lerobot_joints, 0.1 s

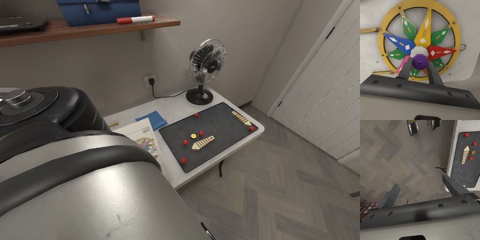R joints 104 32 -68 101 -71 115 -104, 385 -120 1201, 0 0 -100, 0 100 0, 110. L joints 92 134 -124 68 101 -59 -9, -70 689 841, -1 1 -100, -86 52 1, 38. Torso joints 457. Base. Head 49 46. Camera 93 61 1332, 46 52 -72, 75 -66 0
{"right_j1.pos": 103.8, "right_j2.pos": 32.2, "right_j3.pos": -68.3, "right_j4.pos": 101.3, "right_j5.pos": -71.2, "right_j6.pos": 115.4, "right_j7.pos": -104.3, "right_grip.pos": 100, "left_j1.pos": 92.2, "left_j2.pos": 133.9, "left_j3.pos": -124.0, "left_j4.pos": 68.4, "left_j5.pos": 101.1, "left_j6.pos": -59.3, "left_j7.pos": -9.2, "left_grip.pos": 35, "t1.pos": 457.2, "forward.pos": 0.0, "left.pos": 0.0, "turn_left.pos": 0.0, "pan.pos": 48.7, "tilt.pos": 45.9}

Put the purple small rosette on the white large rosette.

{"right_j1.pos": 103.8, "right_j2.pos": 32.2, "right_j3.pos": -68.3, "right_j4.pos": 101.3, "right_j5.pos": -71.2, "right_j6.pos": 115.4, "right_j7.pos": -104.3, "right_grip.pos": 100, "left_j1.pos": 93.0, "left_j2.pos": 133.7, "left_j3.pos": -125.1, "left_j4.pos": 68.3, "left_j5.pos": 100.8, "left_j6.pos": -58.6, "left_j7.pos": -8.4, "left_grip.pos": 25, "t1.pos": 457.2, "forward.pos": -0.1, "left.pos": 0.1, "turn_left.pos": 0.0, "pan.pos": 48.6, "tilt.pos": 45.9}
